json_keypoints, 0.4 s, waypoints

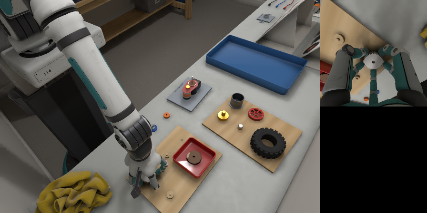R 603 -65 29, 0 0 -100, -93 36 0, 52, tips 0 -34 147, 33 -11 147, 20 28 146, -20 26 147, -33 -11 147. Camera 849 -212 680, -46 46 -76, 78 62 -9
{"arm": {"points": [602.9, -64.7, 149.5, 636.2, -77.8, 29.4, 569.2, -51.7, 29.5], "thumb": [0.0, -34.3, 146.7], "index": [32.6, -10.8, 146.7], "middle": [20.5, 28.1, 146.5], "ring": [-19.6, 26.4, 147.0], "little": [-32.5, -10.7, 146.7]}}

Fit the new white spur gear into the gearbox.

{"arm": {"points": [602.9, -64.7, 151.5, 627.5, -74.4, 31.4, 577.9, -55.1, 31.5], "thumb": [0.0, -26.8, 144.6], "index": [23.3, -8.1, 144.2], "middle": [14.7, 20.9, 144.0], "ring": [-12.8, 17.6, 143.8], "little": [-23.1, -8.0, 144.3]}}
